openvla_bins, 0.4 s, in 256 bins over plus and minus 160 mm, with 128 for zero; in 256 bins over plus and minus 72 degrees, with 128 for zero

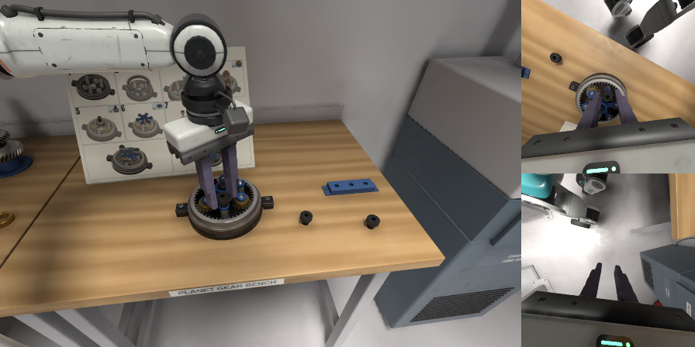R 376 225 206, 0 76 65, 28 -62 73, 30. L -73 41 472, 0 76 65, -75 43 -50, 33. Base. Head 22 40. Camera 1273, 0 -76 -65

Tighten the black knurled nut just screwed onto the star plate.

128 128 128 128 128 128 60 128 128 128 128 73 82 1 128 128 128 128 128
